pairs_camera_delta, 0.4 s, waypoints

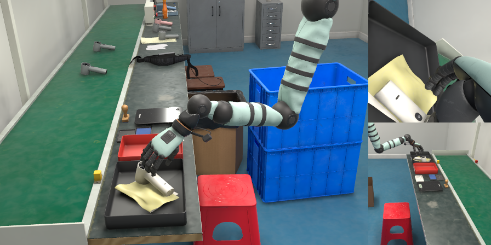R -78 143 1359, -29 71 65, -67 33 -66, 58, tips 15 10 125, 24 83 126, 5 83 125, -14 84 121, -36 84 109. Base. Camera 792, -4 -91 -42

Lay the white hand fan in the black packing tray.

position x=-3 y=+5 z=+5 rotation rx=+0.0 ry=+0.1 rz=+0.1 grip=-1 thumb thumb_x=+0 thumb_y=+1 thumb_z=+0 index index_x=+0 index_y=-1 index_z=+0 middle middle_x=+0 middle_y=+0 middle_z=-1 ring ring_x=+0 ring_y=+0 ring_z=+0 little little_x=+0 little_y=+0 little_z=+0
